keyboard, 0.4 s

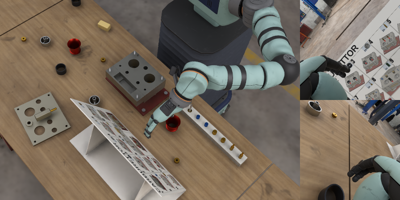R -256 1286 1286, 0 100 0, -97 0 -25, 63, tips 13 1 105, 18 77 105, 3 77 105. L 93 1052 533, 0 100 1, 76 0 65, 81, tips 13 10 103, 18 -89 104, 3 -90 105. Base. Camera 2143, 5 86 50, 100 -6 0

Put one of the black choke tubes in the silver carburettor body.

R> a1 f28 s1
